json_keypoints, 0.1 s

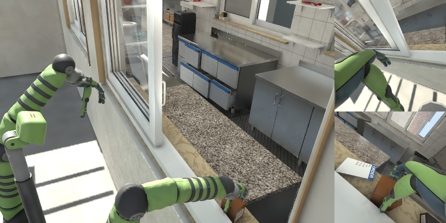R 416 -643 72, 13 2 -99, 86 -51 10, 74, tips 15 -3 147, 23 86 144, 6 86 144. L 361 -10 456, 0 0 -100, -100 0 0, 118, tips 15 27 141, 23 -110 144, 6 -110 144. Camera -494 -668 1028, 82 30 -49, 36 -93 1
{"right": {"points": [401.0, -645.5, 191.3, 376.0, -618.8, 67.7, 456.6, -666.7, 77.0], "thumb": [14.9, -3.3, 146.5], "index": [23.4, 85.6, 143.8], "middle": [6.3, 86.3, 143.9]}, "left": {"points": [360.8, -10.1, 576.4, 291.7, -9.9, 456.5, 429.8, -9.9, 456.3], "thumb": [15.1, 27.5, 140.9], "index": [23.1, -110.2, 143.8], "middle": [6.1, -110.3, 143.7]}}

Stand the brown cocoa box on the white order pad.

{"right": {"points": [403.9, -644.1, 214.1, 385.5, -621.3, 91.3, 452.8, -661.2, 98.9], "thumb": [16.0, 21.6, 149.0], "index": [21.2, 63.6, 139.9], "middle": [6.2, 72.3, 140.9]}, "left": {"points": [360.7, -9.9, 576.4, 291.6, -9.8, 456.5, 429.7, -9.8, 456.4]}}
